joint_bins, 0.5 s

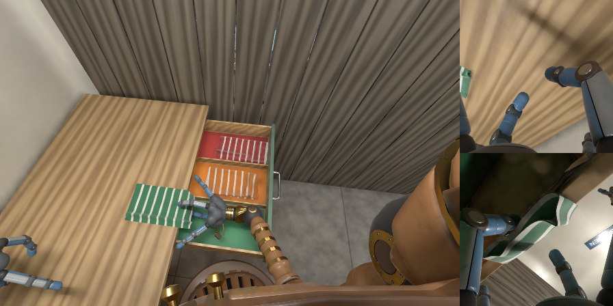R joints 12 -19 -15 87 89 -62 -111, 454 83 823, 39 91 -12, 5 11 99, 70, tips 0 -45 179, 146 0 157, 0 45 179, -146 0 157. L joints 93 111 -142 129 69 -29 1, 343 556 997, 13 -6 -99, -79 60 -14, 44, tips 0 32 179, 146 0 157, 0 -32 179, -146 0 157. Torso joints 508. Base. Head -15 57. Camera 100 -14 1739, 52 -14 -84, -26 -97 0

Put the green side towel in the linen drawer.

126 123 132 143 115 128 142 92 128 128 128 128 128 128 128 128 128 128 128 128 128 128 128 128 128 128 128 57 128 128 128 128 128 128 128 128 128 128 128 128 128 128 128 128 128 128
